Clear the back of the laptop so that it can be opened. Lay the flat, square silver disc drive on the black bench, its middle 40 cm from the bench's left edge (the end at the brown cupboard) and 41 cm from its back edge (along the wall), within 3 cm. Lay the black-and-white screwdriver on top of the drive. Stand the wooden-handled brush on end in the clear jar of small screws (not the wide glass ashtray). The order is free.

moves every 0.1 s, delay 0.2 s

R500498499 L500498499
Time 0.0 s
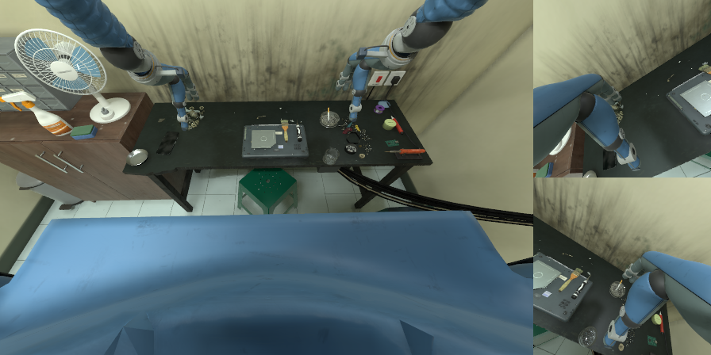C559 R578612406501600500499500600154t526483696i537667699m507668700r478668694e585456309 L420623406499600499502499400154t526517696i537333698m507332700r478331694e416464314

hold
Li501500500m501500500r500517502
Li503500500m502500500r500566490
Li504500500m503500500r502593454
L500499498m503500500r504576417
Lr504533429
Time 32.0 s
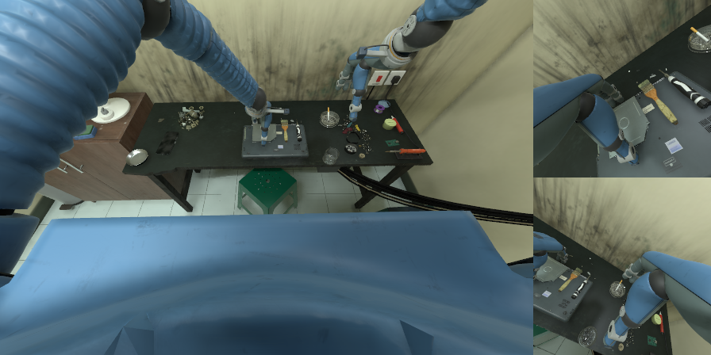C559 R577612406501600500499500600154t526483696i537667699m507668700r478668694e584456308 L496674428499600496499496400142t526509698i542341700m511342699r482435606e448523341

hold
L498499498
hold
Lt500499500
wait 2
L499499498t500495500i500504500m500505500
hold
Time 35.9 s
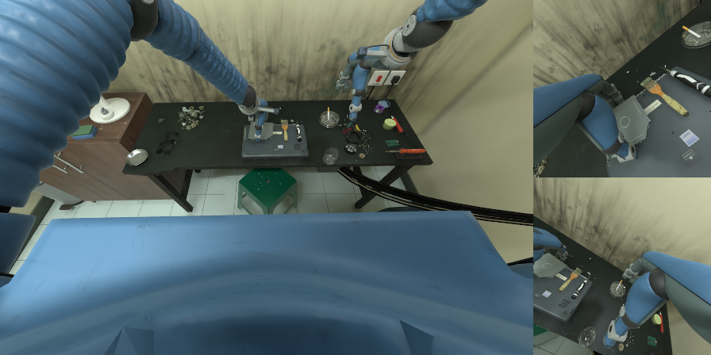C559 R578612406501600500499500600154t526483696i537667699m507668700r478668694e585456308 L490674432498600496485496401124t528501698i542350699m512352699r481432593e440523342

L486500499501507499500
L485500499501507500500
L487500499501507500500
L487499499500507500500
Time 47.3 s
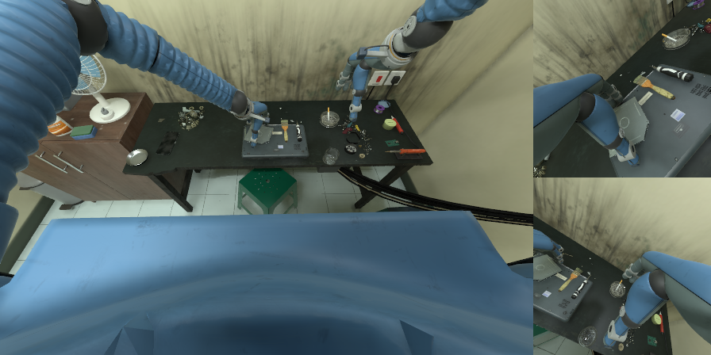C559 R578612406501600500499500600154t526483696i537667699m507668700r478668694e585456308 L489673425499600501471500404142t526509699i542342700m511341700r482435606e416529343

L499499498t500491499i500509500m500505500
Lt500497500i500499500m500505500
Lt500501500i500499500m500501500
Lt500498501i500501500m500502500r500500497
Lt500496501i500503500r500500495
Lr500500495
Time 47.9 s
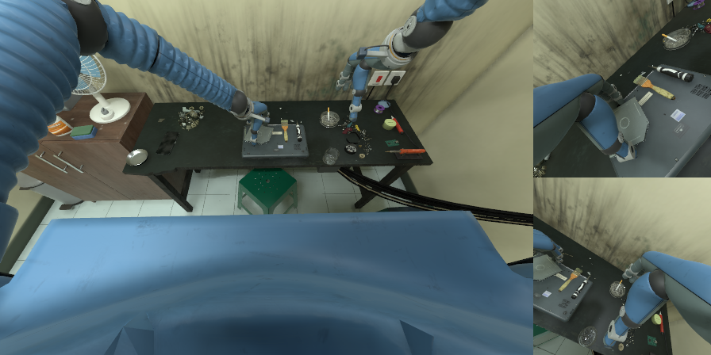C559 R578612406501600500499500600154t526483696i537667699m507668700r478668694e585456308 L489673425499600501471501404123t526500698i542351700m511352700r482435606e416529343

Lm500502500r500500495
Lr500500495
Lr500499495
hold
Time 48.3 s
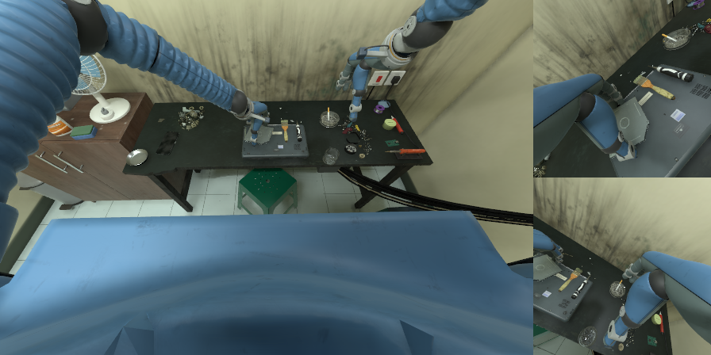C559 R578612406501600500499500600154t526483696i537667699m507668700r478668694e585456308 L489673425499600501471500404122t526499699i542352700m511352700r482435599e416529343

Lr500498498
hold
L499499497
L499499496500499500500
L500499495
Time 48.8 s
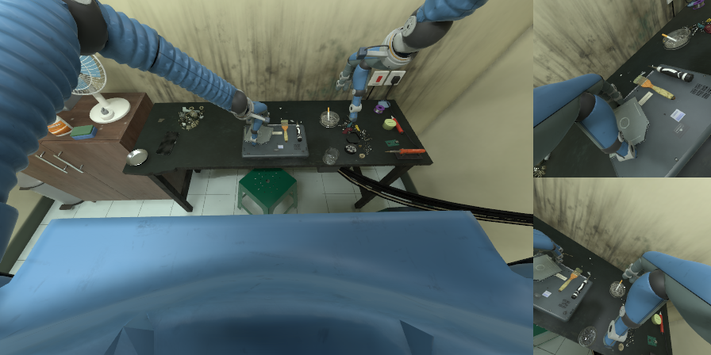C559 R578612406501600500499500600154t526483696i537667699m507668700r478668694e585456308 L489673425499600501471500404122t526499699i542352700m511352700r482433595e416529343

L500499493500498500500
L501499492500498500500m500503500r500500499
L501499490500497500500
L501500490500497500500
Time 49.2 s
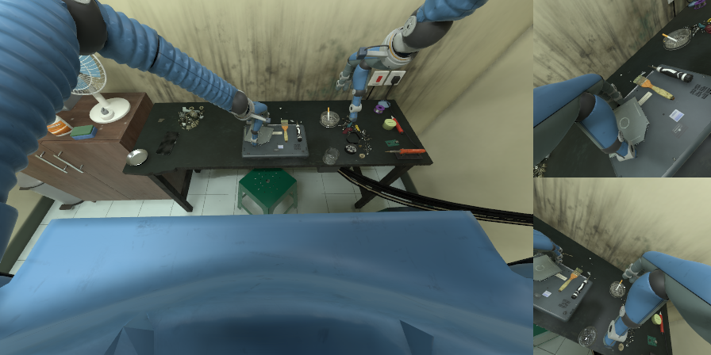C559 R578612406501600500499500600154t526483696i537667699m507668700r478668694e585456308 L490673423499600501473501404121t526499699i542352700m511352700r482433595e415529343

L500500490499497500500m500502500e501508501
L500500489499497500500i500502500e502507501
L500500489499497500500e502507501
L499501489499497500500e504505501
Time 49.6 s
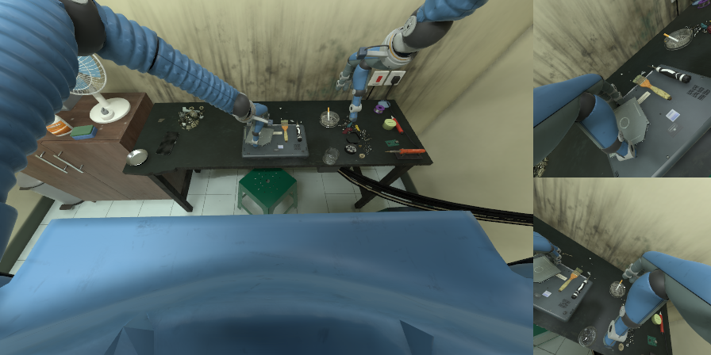C559 R578612406501600500499500600154t526483696i537667699m507668700r478668694e585456308 L490673420499600501477501403120t526498699i542352700m511352700r482433594e414530343

L499501490499497500500t501497500e505504501
L498501491499496500500
L496500492499494500500
L495500494499493500500i500503501m500503500
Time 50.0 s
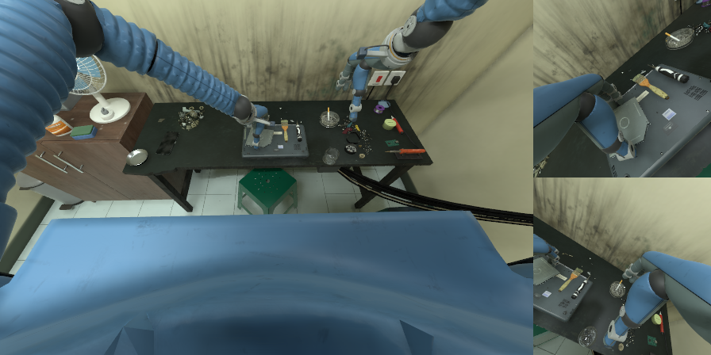C559 R578612406501600500499500600154t526483696i537667699m507668700r478668694e585456309 L491673418499600501480501402120t527498699i542352699m511352700r482433594e413530343

L493500495499493500500
L493500496499493500500
L493500496499493500500m500502500
L493500497499492500500t500497500i499502500
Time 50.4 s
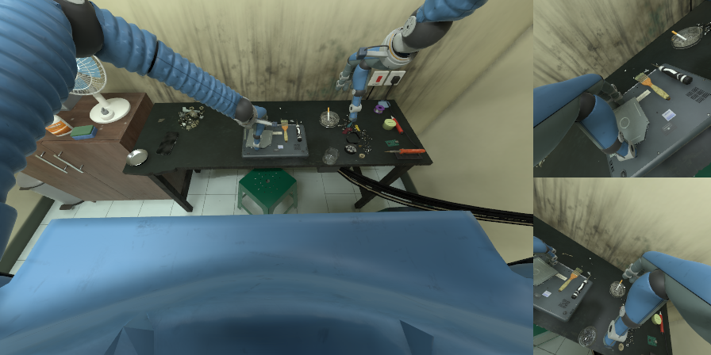C559 R578612406501600500499500600154t526483696i537667699m507668700r478668694e585456309 L489673417500600501489501401120t527498698i542353700m511353700r482433594e413530343

L492500497499492501500m500502500
L491500497499494501500
L491500498499495501500
L490500498t500496500i500503500m500503500
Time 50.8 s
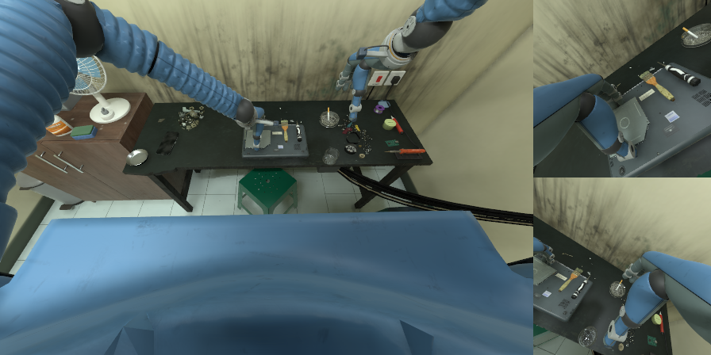C559 R578612406501600500499500600154t526483696i537667699m507668700r478668694e585456309 L488673416499600501496501400119t527498698i542353700m511353699r482433594e414530343

L489500499
L488500499
L488500499500499500500t499495500i500503500
L489500498
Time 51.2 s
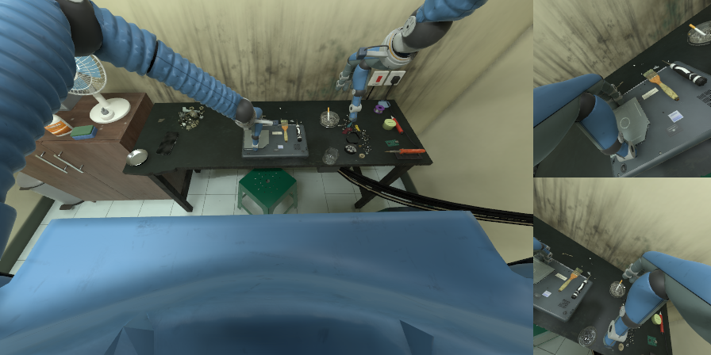C559 R578612406501600500499500600154t526483696i537667699m507668700r478668694e585456309 L485673416499600500499500400119t527498698i542353700m512354699r482433594e413530343

L489500498t499495501
L489499499
L488499500499499500500
L488500500
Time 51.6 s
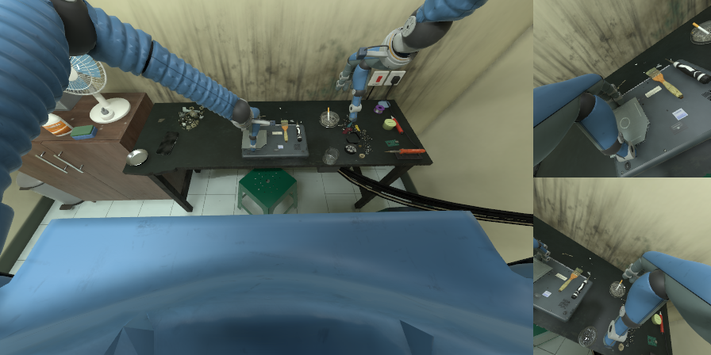C559 R578612406501600500499500600154t526483696i537667699m507668700r478668694e585456309 L482673416499600501499501400118t527498698i542354700m512354699r482433594e411529342

L487500500
L488500499500499501500
L488500499e496507500
L489500498e496507500
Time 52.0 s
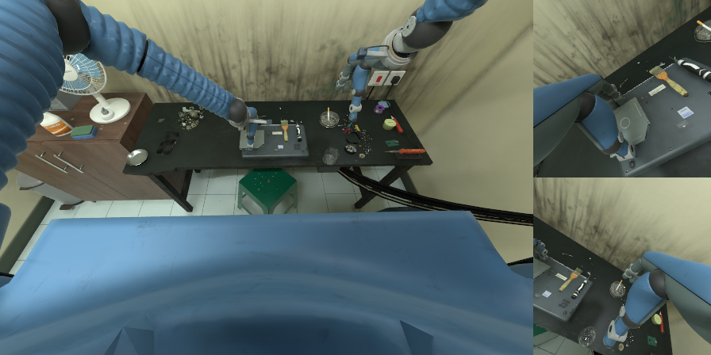C559 R578612406501600500499500600154t526483696i537667699m507668700r478668694e585456309 L478673416499600500500500400118t527498698i542354700m512354699r482433594e408529342

L489501499e496507500
L488501499500499500500
L488501499
L489501499
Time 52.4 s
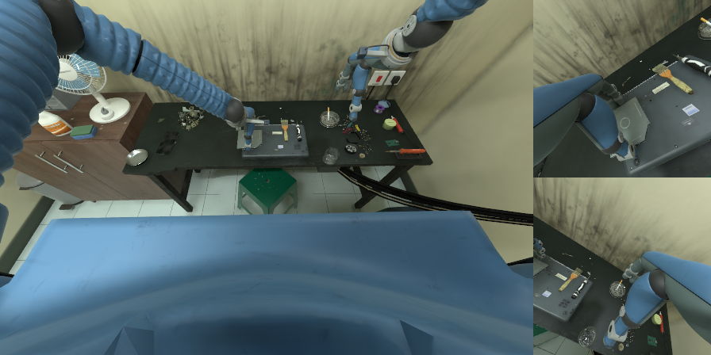C559 R578611406501600500499500600154t526483696i537667699m507668700r478668694e585456309 L476672416499600501501501400118t527498698i542354700m512354699r482433594e406529342

L489501498
L490501498
L491501498
L492501499
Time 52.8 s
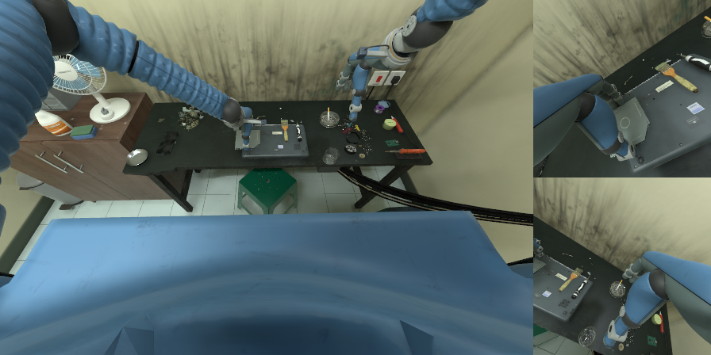C559 R578612406501600500499500600154t526483696i537667699m507668700r478668694e585456309 L473673416499600501501501400118t527498698i542354700m512354699r482433594e404529341

L493501499500499500500
hold
hold
hold
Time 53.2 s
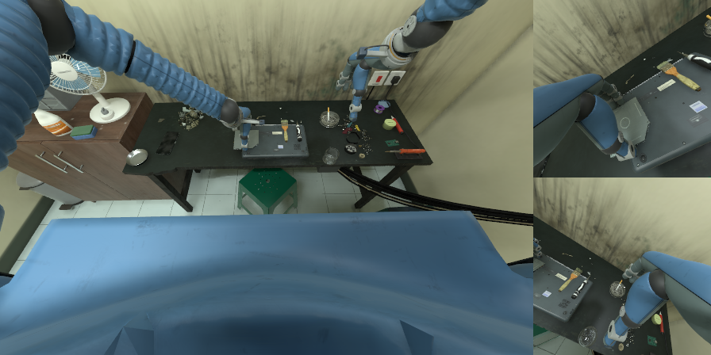C559 R578612406501600500499500600154t526483696i537667699m507668700r478668694e585456309 L472673416499600501502501400118t527498698i542354700m512354699r482433594e403528341

hold
L496501499
L495501499
L494501499
L493501499
hold
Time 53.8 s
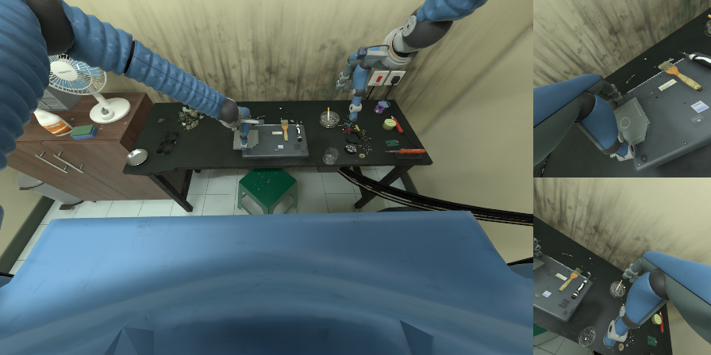C559 R578612406501600500499500600154t526483696i537667699m507668700r478668694e585456309 L471673416499600501502501400118t527498698i542354700m512354699r482433594e402528341

L494501500
hold
hold
hold
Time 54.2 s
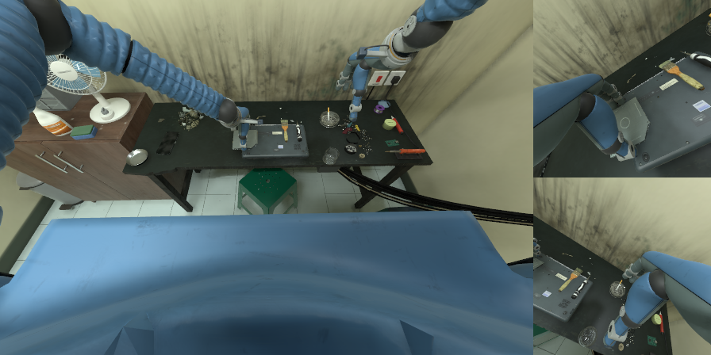C559 R578612406501600500499500600154t526483696i537667699m507668700r478668694e585456309 L470673416500600500502500400118t527498698i542354700m512354699r482433594e402528341

hold
L499498499
hold
hold
L499499499
L499498499
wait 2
Lt501495500m499503500
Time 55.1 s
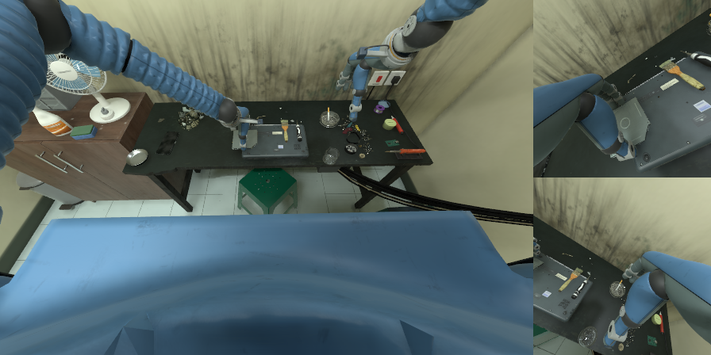C559 R578612406501600500499500600154t526483696i537667699m507668700r478668694e585456309 L470672416499600500502500400117t526497698i542355700m512354699r482433594e402528341

Lm499502500
L499500499t500498500i500501500m500501500
L498502498t500501500i500499500m501499500
Lt500503500i500498500m501497500
L498502498t500504500i500496500m500496500
Lt500504500i500496500m500495500
Lt500509500i500493500m500489500r500501504
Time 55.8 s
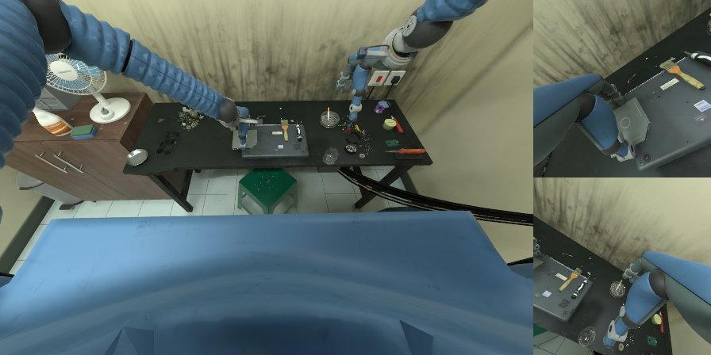C559 R578612406501600500499500600154t526483696i537667699m507668700r478668694e585456309 L470673416499600501502501400121t527500698i542352700m512352699r482433594e402528341

Li499492500m500489500r500502508
Lt500504500i500492500m500494500r500501508
Li500497500r500501507
Lr500501505
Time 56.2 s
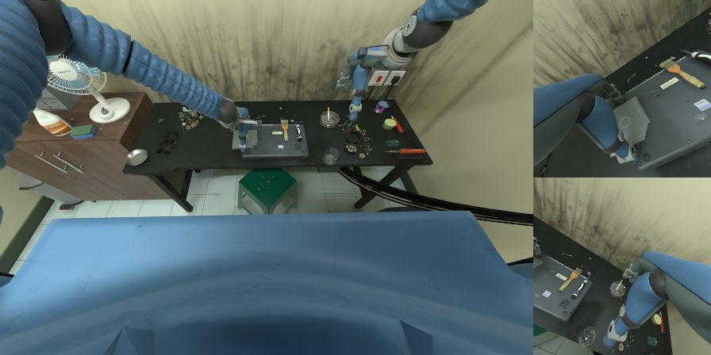C559 R578612406501600500499500600154t526483696i537667699m507668700r478668694e585456308 L470673416499600500502500400141t527508698i542343700m512341699r482435601e402528340

hold
L499498499
hold
L499497499
L499497499
L499496499
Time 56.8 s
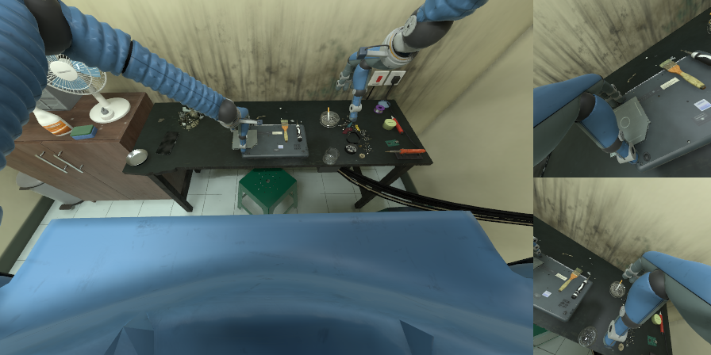C559 R578612406501600500499500600154t526483696i537667699m507668700r478668694e585456308 L470673416499600500502500400140t526508698i542342700m512341700r482436606e402528341

hold
L500497498
L499498498
hold
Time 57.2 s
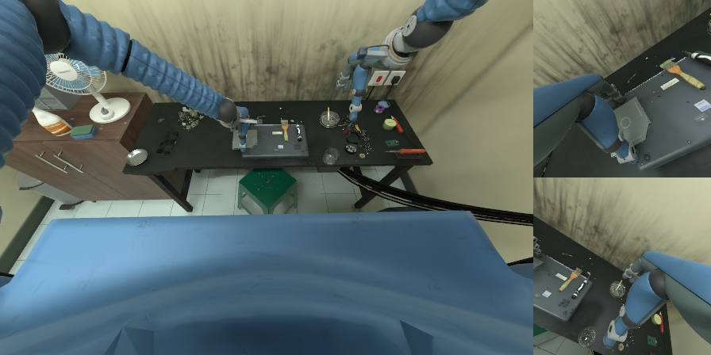C559 R578612406501600500499500600154t526483696i537667699m507668700r478668694e585456308 L470672416499600500502500400140t526508698i542342700m512341700r482436606e402528340

L497498498
L495499498
L493499498
L491499499
L490499499
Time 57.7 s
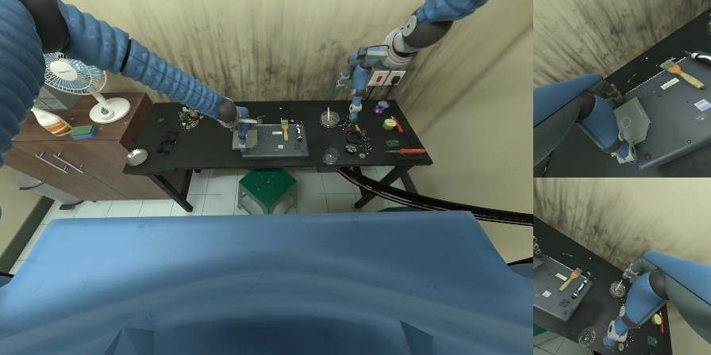C559 R578612406501600500499500600154t526483696i537667699m507668700r478668694e585456308 L469672416499600501502501400140t527508698i542342700m512341700r482436606e401527340

L489499500
L488499499
L488498499
L489498498
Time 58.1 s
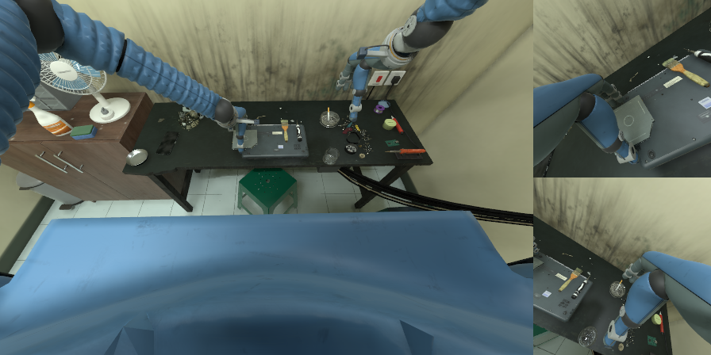C559 R578612406501600500499500600154t526483696i537667699m507668700r478668694e585456308 L466672416499600500502500400140t527508698i542342700m512341700r482436606e399527340

L490498498
L492498498
L493499498
hold
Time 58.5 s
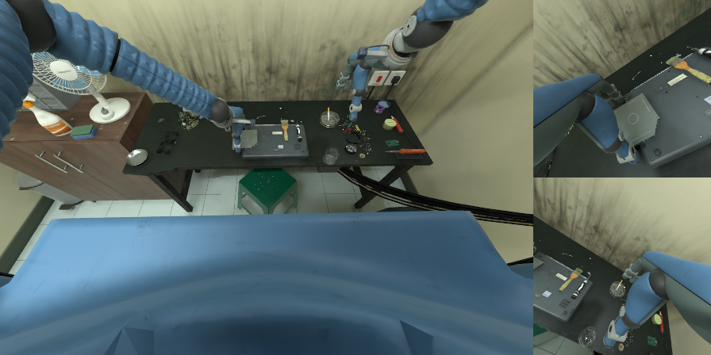C559 R578612406501600500499500600154t526483696i537667699m507668700r478668694e585456308 L463672416499600501502501400140t526508698i542342700m512341700r482436606e396527339

hold
hold
hold
hold
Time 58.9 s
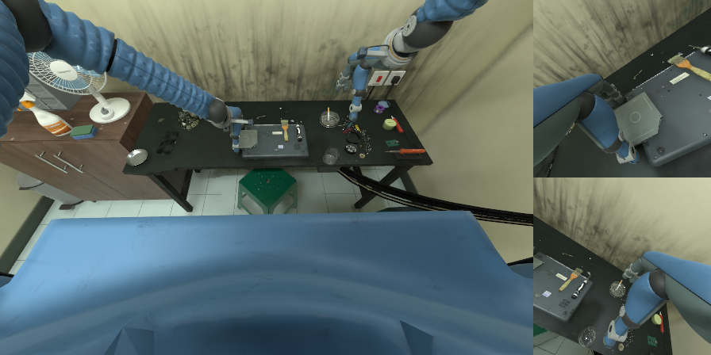C559 R578612406501600500499500600154t526483696i537667699m507668700r478668694e585456309 L462672416499600500502500400140t527508698i542342700m512341700r482436606e396526339

L500499498499500501500
L500500498499500502500
L500501499500500503500
L500501499500500504500
L500501499500500504500
L501502499500500505500
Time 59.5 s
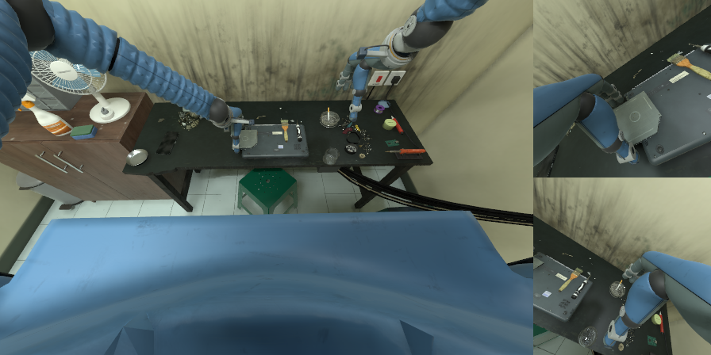C559 R578612406501600500499500600154t526483696i537667699m507668700r478668694e585456309 L462673415497600500502500400140t527508698i542342700m512341700r482436606e399526339

L501502499500500505500e517507505
L501502499500500505500
L501502499500500505500
L501502499500500505500
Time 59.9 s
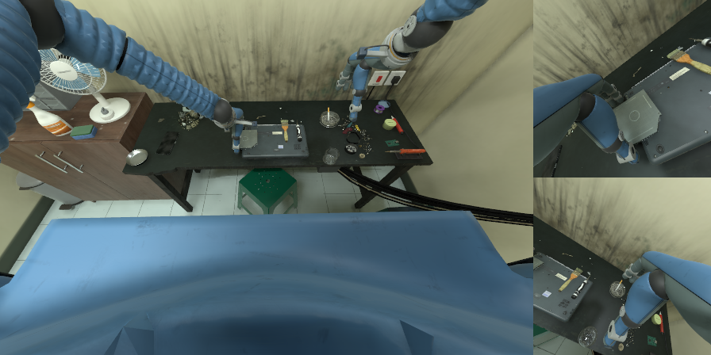C559 R578612406501600500499500600154t526483696i537667699m507668700r478668694e585456308 L462674416492600499502500400140t527508698i542342700m512341700r482436606e403526340

L500502499500500504500
L500501499500500503500
L500500499500500503500
hold
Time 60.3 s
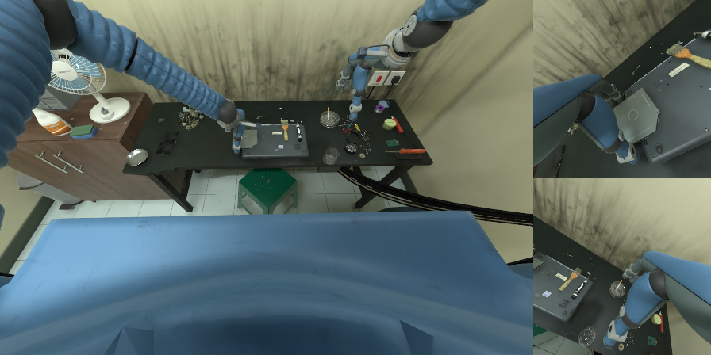C559 R578612406501600500499500600154t526483696i537667699m507668700r478668694e585456308 L462675415487599499503499400140t527508698i542342700m512341700r482436606e407526341

hold
hold
Lt500496500i500505500m499505500
Lt500489500i500512500m499512500
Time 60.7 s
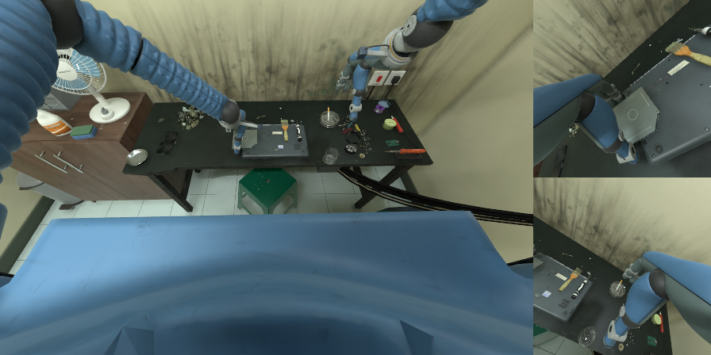C559 R578612406501600500499500600154t526483696i537667699m507668700r478668694e585456308 L462675416485599499503499400140t527508698i542342700m512341700r482436606e408526342

Lt500489500i500512500m500512500
Lt500490500i500499500m500512500
Lt500496501i500501501m500501500
Lt500488502i500506501m500503500r500499496
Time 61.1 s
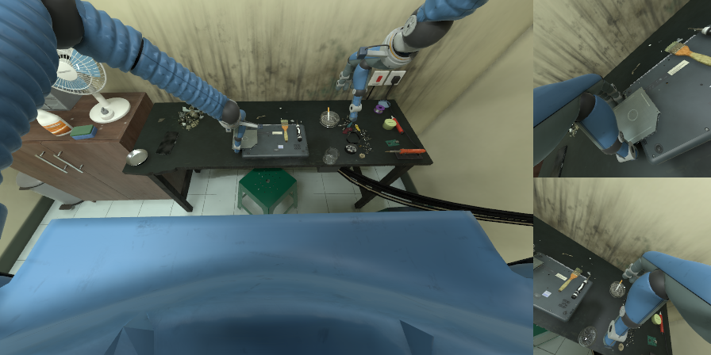C559 R578612406501600500499500600154t526483696i537667699m507668700r478668694e585456308 L462675416485599499503499400124t527501698i542352699m511352700r482436606e408526342

Lt500479502i499511501m500508500r500500495
L499499499t500478502i499510501m500510500r500500495
Lt500478501i499511501r500500495
Lr500499495
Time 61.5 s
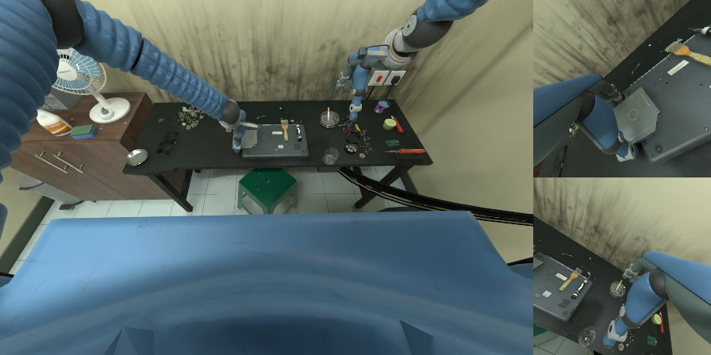C559 R578612406501600500499500600154t526483696i537667699m507668700r478668694e585456308 L462675416485599499503499400122t527499699i542351700m511351700r482435602e408526342

Lt501479501r500499496
Lr500499496
Lr500499496
hold
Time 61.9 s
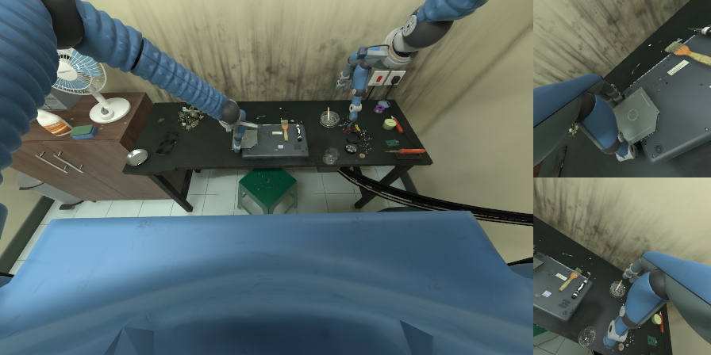C559 R578612406501600500499500600154t526483696i537667699m507668700r478668694e585456308 L462675416485599499503499400122t526499699i542351700m511351700r482434595e408526342

Lr500499497
hold
Lr500498498
hold
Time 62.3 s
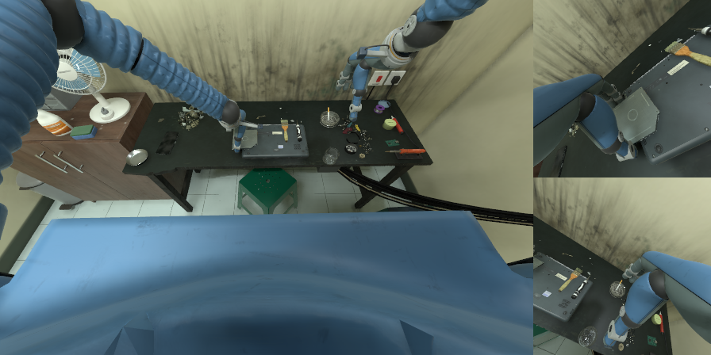C559 R578612406501600500499500600154t526483696i537667699m507668700r478668694e585456308 L462675416485599499503499400122t526499699i542351700m511351700r482433592e408526342

hold
hold
hold
L499499499
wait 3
L499498499
L499497499500500499500
L498496499
L498495499500500498500
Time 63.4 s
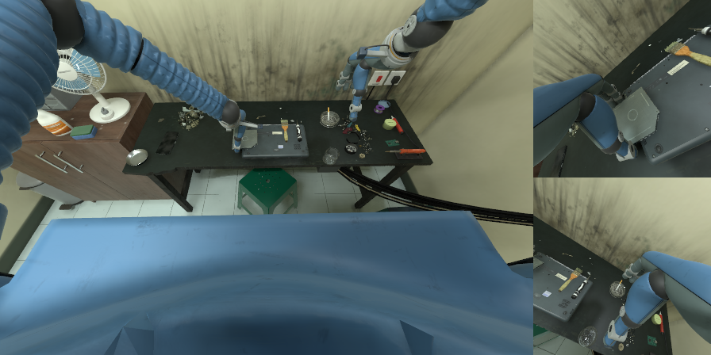C559 R578612406501600500499500600154t526483696i537667699m507668700r478668694e585456308 L462675416485599499503499400122t526499699i542351700m511351700r482431590e408526342

L497493499
L497492499500500498500
L497492499
L497492499500500498500
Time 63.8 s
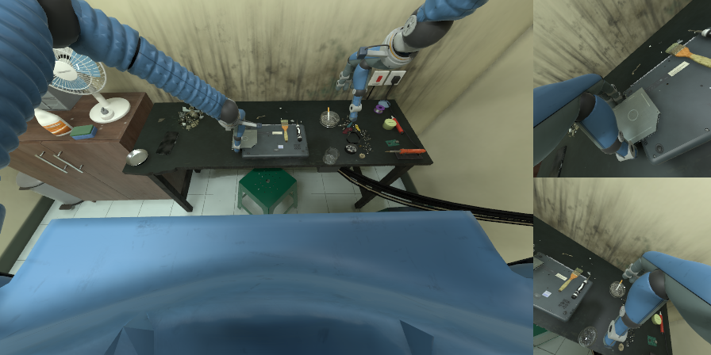C559 R578612406501600500499500600154t526483696i537667699m507668700r478668694e585456308 L462674416486599499502499400122t526499699i542351700m511351700r482431590e406525341

L497493498
L498493498
L498495498500500499500
L499496499
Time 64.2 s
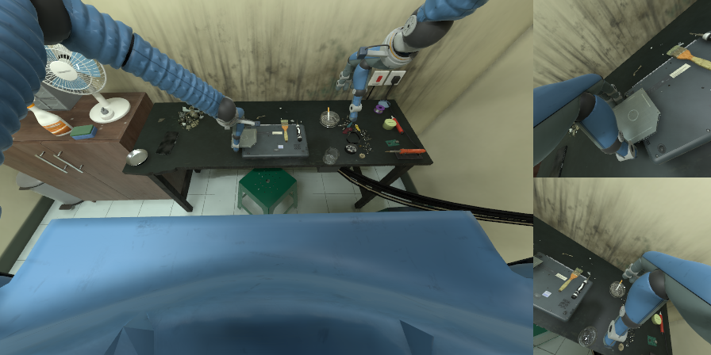C559 R578612406501600500499500600154t526483696i537667699m507668700r478668694e585456308 L461672416488599499502499400122t526499699i542351700m511351700r482431590e405524341

hold
hold
L496497498
L492497497
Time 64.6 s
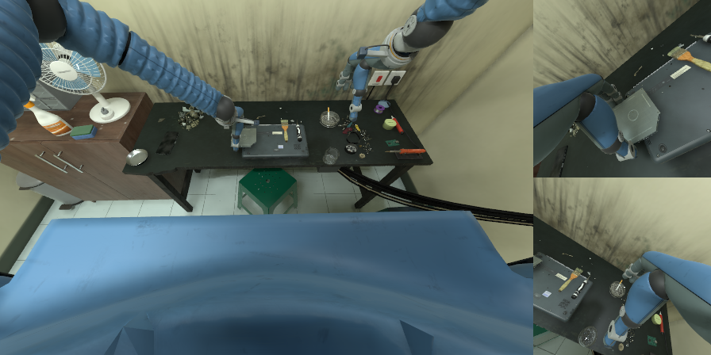C559 R578612406501600500499500600154t526483696i537667699m507668700r478668694e585456308 L461672416488599499502499400122t526499699i542351700m511351700r482431590e404523340

L486497495
L482498494
L476499493
L473499491t502479501m499511500e479503495
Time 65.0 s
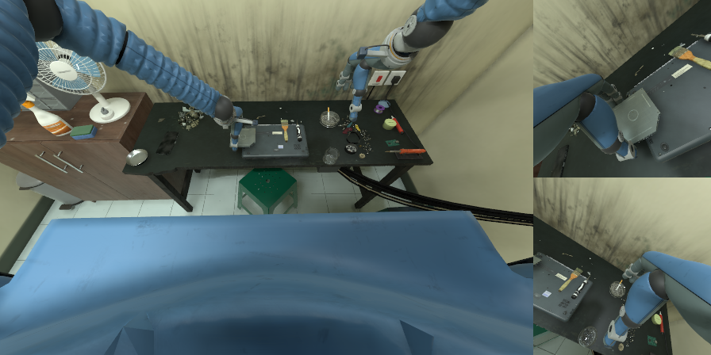C559 R578612406501600500499500600154t526483696i537667699m507668700r478668694e585456308 L458671415488599499502499400122t526499699i542351700m511351700r482431590e401522340

L470498490
L469497489
L469498490
L469499491
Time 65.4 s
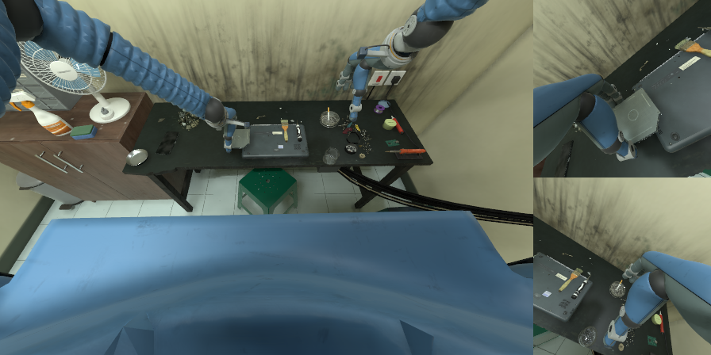C559 R578612406501600500499500600154t526483696i537667699m507668700r478668694e585456308 L450671412488599499502499400122t527499699i541351700m511351700r482431590e393522337

L470500491
L470500490
L470500490500500502500e484502494
L470500490e485502494
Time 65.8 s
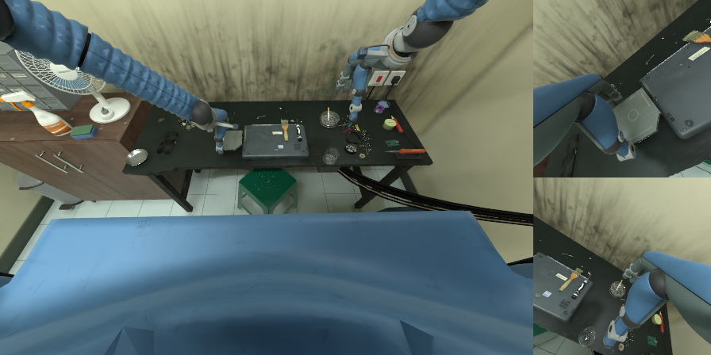C559 R578612406501600500499500600154t526483696i537667699m507668700r478668694e586456309 L440671410489599499502500400122t528499699i541351700m510351700r482431590e386521334

L470501491499500503500e488502495
L470503491499499503500
L471504491499500503500
L472504490500500503500
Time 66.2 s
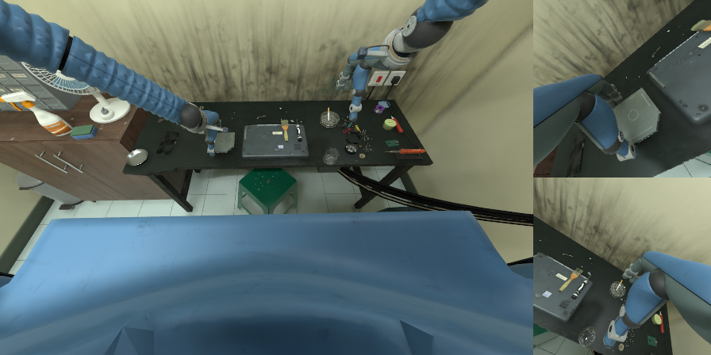C559 R578612406501600500499500600154t526483696i537667699m507668700r478668694e586456309 L430672407486599499502499400122t528499699i541351700m510351700r482431590e379521331

L472504490500500503500t500479501m500510500
L473504490500499503500
L475503491500499503500
L479502492
